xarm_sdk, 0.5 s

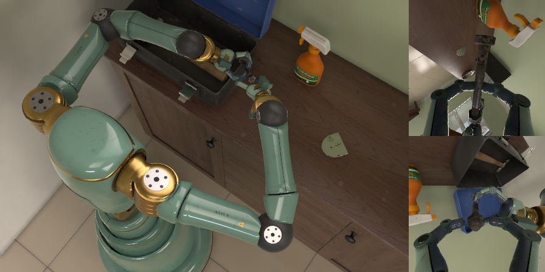R 409 -175 275, 52 67 -53, -60 73 33, 27, tips 0 -19 85, 0 19 85. L 434 -154 247, 38 -72 -58, 78 -9 62, 3, tips 0 9 84, 0 -5 84. Camera -65 -473 1337, 25 26 -93, 60 -80 -6
right.set_servo_cartesian([408.6, -175.1, 275.3, 148.1, 51.6, -166.3])
right.set_gripper_position(274)
right.move_thumb(0.0, -19.2, 84.5)
right.move_index(0.0, 18.6, 84.7)
left.set_servo_cartesian([434.3, -153.9, 246.6, 132.8, 31.7, 54.0])
left.set_gripper_position(27)
left.move_thumb(0.0, 8.8, 83.8)
left.move_index(0.0, -4.8, 84.4)

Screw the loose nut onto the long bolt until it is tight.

right.set_servo_cartesian([408.7, -174.9, 275.2, 223.8, 42.8, -72.9])
right.set_gripper_position(191)
right.move_thumb(0.0, -12.2, 84.5)
right.move_index(0.0, 13.6, 84.7)
left.set_servo_cartesian([434.3, -153.9, 246.9, 132.8, 31.7, 54.0])
left.set_gripper_position(0)
left.move_thumb(0.0, -5.1, 72.9)
left.move_index(0.0, 16.3, 63.4)
